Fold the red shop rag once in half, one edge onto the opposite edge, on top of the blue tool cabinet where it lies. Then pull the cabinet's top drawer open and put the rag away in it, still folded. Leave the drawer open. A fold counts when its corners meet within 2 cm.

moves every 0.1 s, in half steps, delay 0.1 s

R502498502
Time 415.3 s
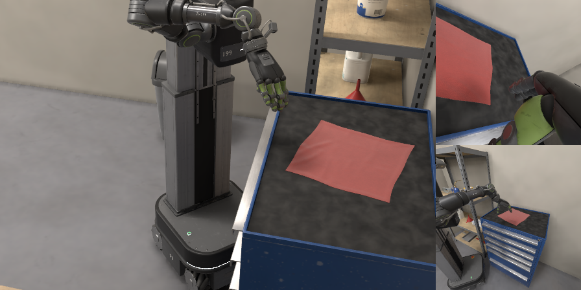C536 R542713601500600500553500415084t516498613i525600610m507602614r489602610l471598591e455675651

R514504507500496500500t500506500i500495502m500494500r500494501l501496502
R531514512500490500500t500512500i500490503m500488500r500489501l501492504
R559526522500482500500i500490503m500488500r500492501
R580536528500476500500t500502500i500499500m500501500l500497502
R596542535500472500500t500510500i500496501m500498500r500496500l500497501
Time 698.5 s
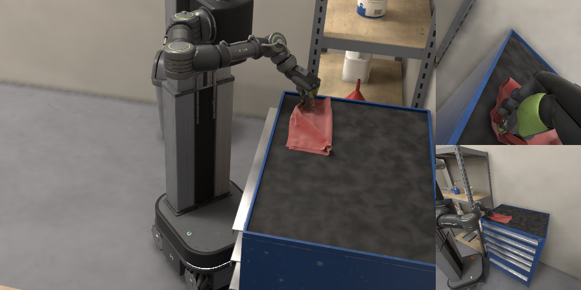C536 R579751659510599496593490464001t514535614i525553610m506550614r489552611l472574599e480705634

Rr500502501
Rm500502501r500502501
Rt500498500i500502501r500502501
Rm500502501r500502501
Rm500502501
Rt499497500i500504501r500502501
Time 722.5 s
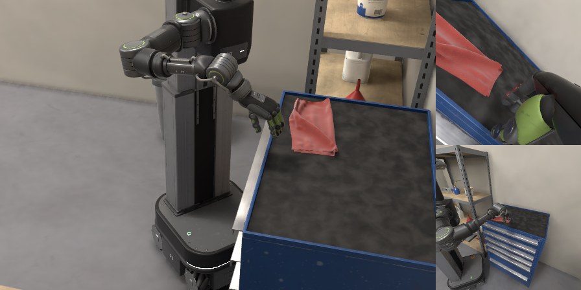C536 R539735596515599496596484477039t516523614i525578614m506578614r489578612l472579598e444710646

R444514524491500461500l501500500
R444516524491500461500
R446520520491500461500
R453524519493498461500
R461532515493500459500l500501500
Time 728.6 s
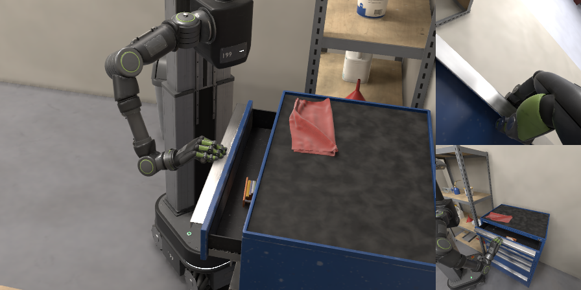C536 R505767606594525477525403495019t516537613i524571614m506572615r489571611l472570599e436718653

R396496527
R396496527
R402496525
R422498521
R443498516
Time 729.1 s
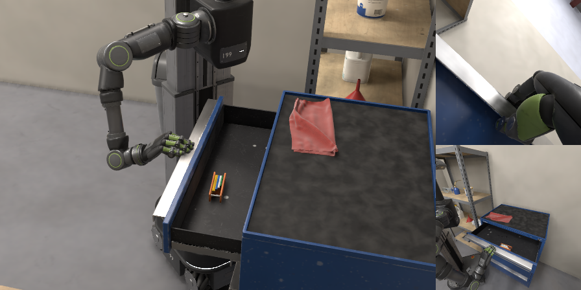C536 R482767612594525477524403495019t516536613i524571614m506571615r489571611l472570599e429717661

R471498510
hold
R500498504
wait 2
R496498504
R490498505
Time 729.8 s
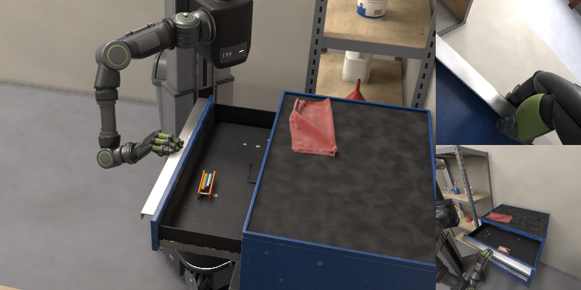C536 R478767613594525477524403495019t516536613i524571614m506571615r489571611l472570599e429717662

R483498507
R481496507
hold
hold
hold
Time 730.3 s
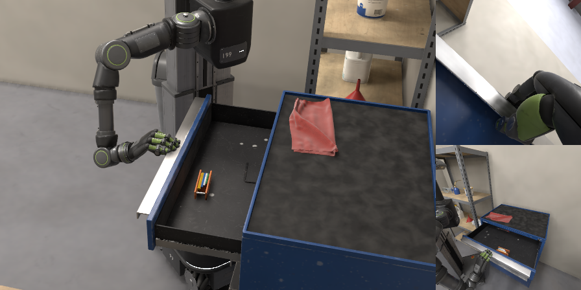C536 R475767613594525477524403495019t516536613i524571614m506571615r489571611l472570599e429717663

R500498504
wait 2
R494498506
R488498505
R483498507
R481496507
hold
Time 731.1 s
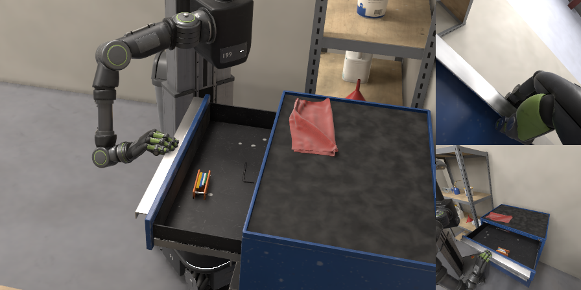C536 R474767614594525477524403495019t516536613i524571614m506571615r489571611l472570599e429717663

hold
R498498504
hold
Rt507531484i500491499
R496498504
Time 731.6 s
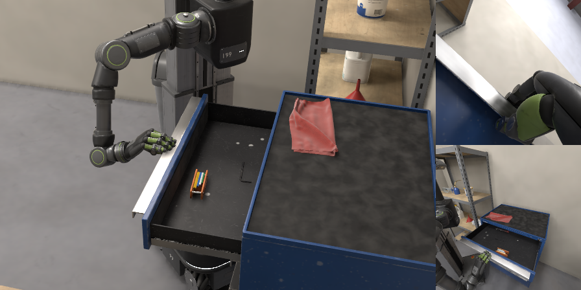C536 R472767614594525477524403495019t516536613i524571614m506571615r489571611l472570599e428717663

R490498505
R485498507
R481498509
R485498507
hold
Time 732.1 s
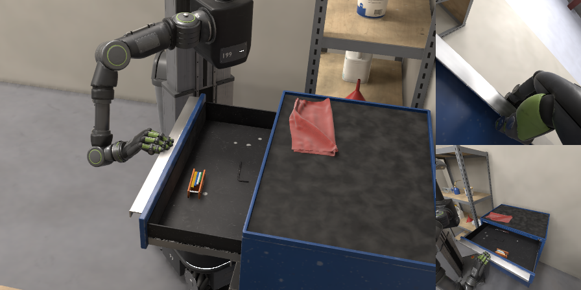C536 R470767615594525477524403495019t517536613i524571614m506571615r489571611l472570599e428717663

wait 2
Rt504524489i500493499m500490497r500496499
Rt501508497i500498500m500496499r500499500
R498498504t500499500i500501500m500501500r500501500
Rt500499500i500502500r500502500l500502500
R500498504t500499500i500503500m500502500r500502500l500503500
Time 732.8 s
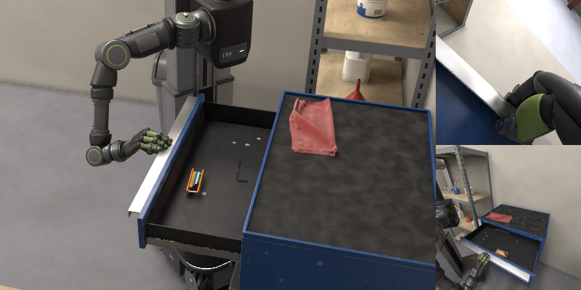C536 R469767615594525477524403495023t516533613i525572614m506572615r489572611l472571599e428717663

Rt501499500i500503500m500503500r500503500l500504500
Rt501494500i500507500m500506500r500506500l500506499
Rt501488500i500511500m500507500r500507500l500507499
Ri500510500m500504500r500504500
Rt499493500i500504500m500501500
